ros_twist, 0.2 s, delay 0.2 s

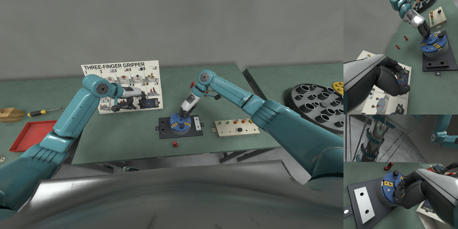R 431 -119 103, 1 -1 -100, -50 87 -2, 14, tips 13 33 123, 24 63 125, 6 60 124. L 466 139 171, 0 0 -100, -64 76 0, 30, tips 15 -24 124, 24 -70 125, 6 -69 125. Base. Camera 97 -5 651, 53 -4 -85, -8 -100 0

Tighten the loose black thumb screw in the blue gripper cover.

right_twist: {linear: {x: 0.000, y: 0.000, z: 0.000}, angular: {x: 0.01, y: -0.01, z: -2.06}}
right_gripper: {position: 0.000}
right_thumb: {thumb_x: 0.000, thumb_y: 0.000, thumb_z: 0.000}
right_index: {index_x: 0.000, index_y: 0.000, index_z: 0.000}
right_middle: {middle_x: 0.000, middle_y: 0.000, middle_z: 0.000}
left_twist: {linear: {x: 0.000, y: 0.000, z: 0.000}, angular: {x: 0.00, y: 0.00, z: 0.00}}
left_gripper: {position: 0.030}
left_thumb: {thumb_x: 0.000, thumb_y: 0.000, thumb_z: 0.000}
left_index: {index_x: 0.000, index_y: 0.000, index_z: 0.000}
left_middle: {middle_x: 0.000, middle_y: 0.000, middle_z: 0.000}
cmd_vel: {linear: {x: 0.000, y: 0.000}, angular: {z: 0.00}}
